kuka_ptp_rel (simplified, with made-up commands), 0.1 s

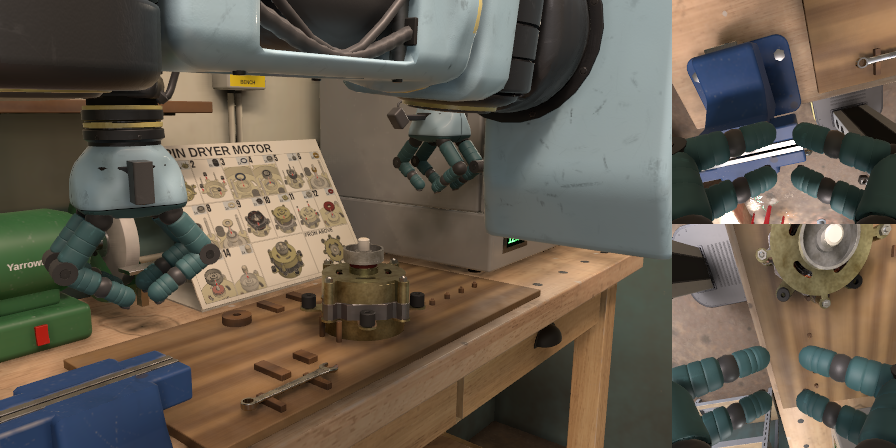R joints 105 56 -94 133 -79 91 -92, 340 -159 203, 1 -2 -100, 98 -18 1, 18, tips 19 -17 109, 19 17 109, -19 17 109, -19 -17 109. L joints 96 100 -93 140 -88 92 -65, 304 338 164, 0 0 -100, -25 -97 0, 10, tips 19 13 109, 19 -13 109, -19 -13 109, -19 13 109. Torso joints 765. Base. Camera -135 573 318, 67 -72 -18, -74 -68 0

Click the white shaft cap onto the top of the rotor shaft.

R: PTP_REL {A1 0.01, A2 0.16, A3 0.02, A4 0.15, A5 0.01, A6 0.01, A7 -0.01}
R: GRIP(18.1)
L: PTP_REL {A1 0.01, A2 -0.02, A3 0.01, A4 0.03, A5 0.01, A6 0.02, A7 0.05}
L: GRIP(9.4)
